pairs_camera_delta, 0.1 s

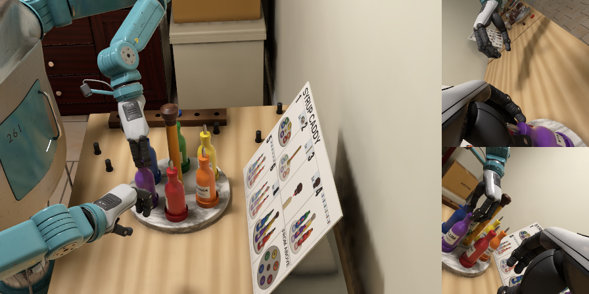R -164 140 1145, 27 48 83, 54 -79 29, 30, tips 15 24 124, 24 69 125, 6 69 125. L -179 25 1335, 10 76 64, -35 -57 74, 16, tips 15 -30 124, 24 -61 125, 6 -61 125. Base. Camera 1026, -4 -77 -64

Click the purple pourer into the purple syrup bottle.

R: position x=+1 y=+0 z=+0 thumb thumb_x=+0 thumb_y=+0 thumb_z=+0 index index_x=+0 index_y=-1 index_z=+0 middle middle_x=+0 middle_y=-1 middle_z=+0 | L: position x=+0 y=+0 z=+0 rotation rx=+0.1 ry=-0.1 rz=+0.1 grip=-15 thumb thumb_x=+1 thumb_y=-18 thumb_z=-6 index index_x=-2 index_y=+8 index_z=-3 middle middle_x=+0 middle_y=+9 middle_z=-4 | base forward=+0 left=+0 turn_left=+0.0
